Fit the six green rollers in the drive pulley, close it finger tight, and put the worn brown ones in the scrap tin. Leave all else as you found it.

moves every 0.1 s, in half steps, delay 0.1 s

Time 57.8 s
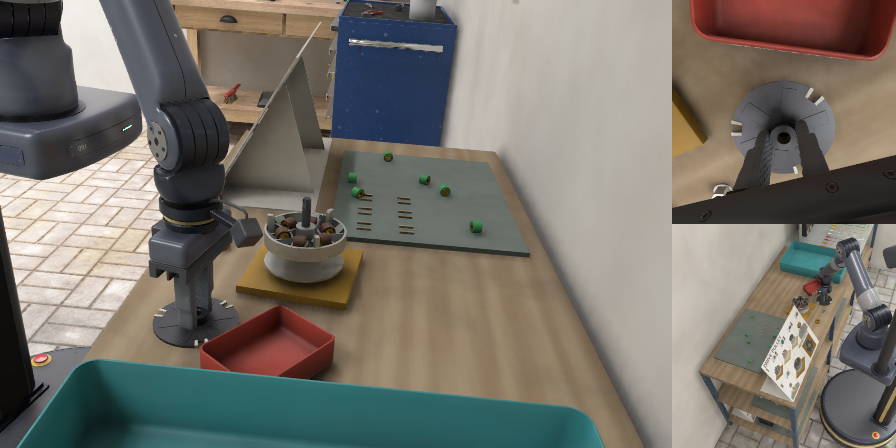C526 R465610404500600500470500404026e433481438

hold
R499498501500500500518
hold
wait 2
R499496501
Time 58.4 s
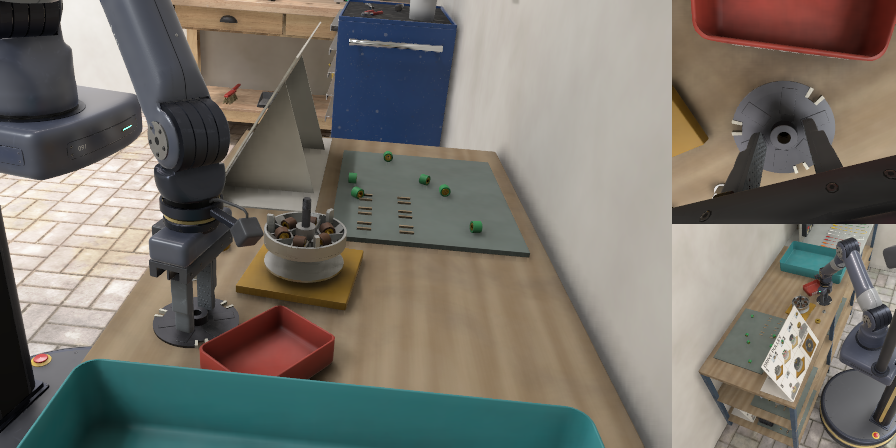C526 R465610404500600500470500404045e433481438

R497480500
R500460500500502500500
R510442510500516500500
R523432519500532500475
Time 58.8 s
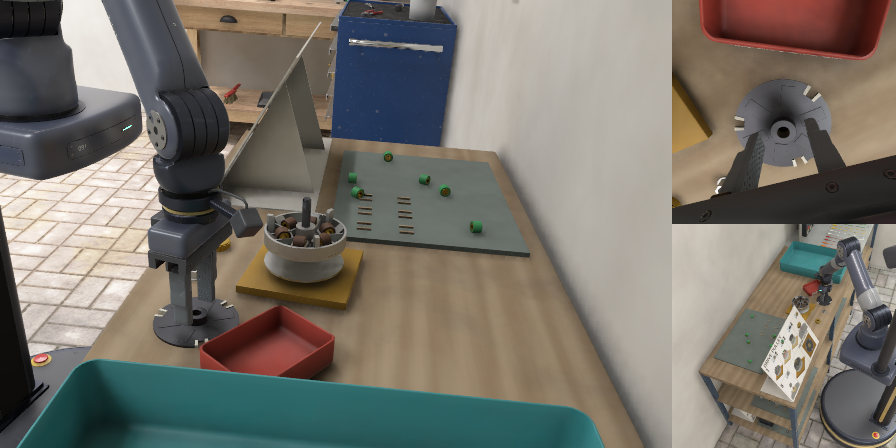C526 R465606404500600500470500405044e432478439

R536434532500554500500
R548442540500572500500
R552452544500578500500
R552458547501580499500
